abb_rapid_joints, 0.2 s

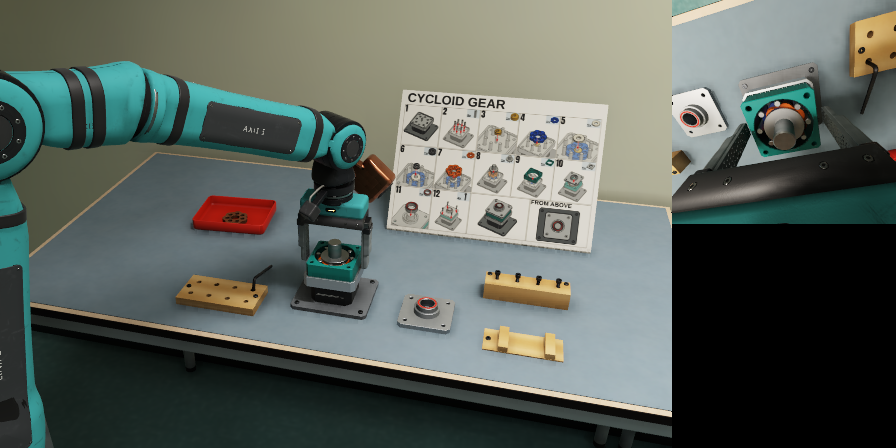R joints 39 5 108 0 67 -33, 542 -391 87, 0 0 -100, 11 99 0, 100. Camera -499 -557 749, 86 14 -49, 15 -99 -1
MoveAbsJ [39.1,4.8,108.4,-0.1,66.5,-32.6], vmax, fine, tool0;
g_MoveTo 99.9;

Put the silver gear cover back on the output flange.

MoveAbsJ [39.1,4.5,107.6,0.0,67.7,-32.6], vmax, fine, tool0;
